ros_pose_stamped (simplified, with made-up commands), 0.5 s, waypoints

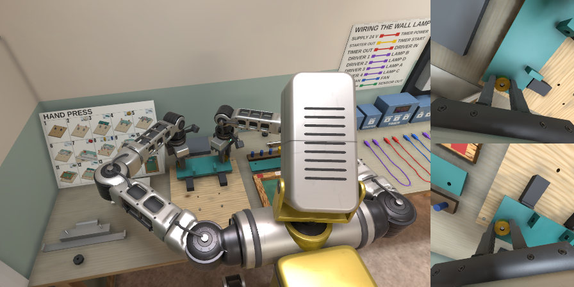R 489 92 64, 0 0 -100, -65 76 0, 27. L 488 268 66, 0 0 -100, -95 -30 0, 27. Base. Camera -216 229 814, 72 -10 -68, -17 -99 -3
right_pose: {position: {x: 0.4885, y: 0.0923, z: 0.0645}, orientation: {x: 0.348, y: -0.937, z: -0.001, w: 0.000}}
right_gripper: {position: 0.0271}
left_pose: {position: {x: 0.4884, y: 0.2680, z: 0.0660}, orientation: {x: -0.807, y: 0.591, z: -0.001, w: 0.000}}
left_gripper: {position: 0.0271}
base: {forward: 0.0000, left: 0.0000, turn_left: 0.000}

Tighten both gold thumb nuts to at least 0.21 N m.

right_pose: {position: {x: 0.4874, y: 0.0925, z: 0.0645}, orientation: {x: 0.160, y: -0.987, z: 0.000, w: 0.000}}
right_gripper: {position: 0.0162}
left_pose: {position: {x: 0.4886, y: 0.2682, z: 0.0659}, orientation: {x: -0.681, y: 0.732, z: -0.001, w: 0.000}}
left_gripper: {position: 0.0162}
base: {forward: 0.0000, left: 0.0001, turn_left: 0.000}
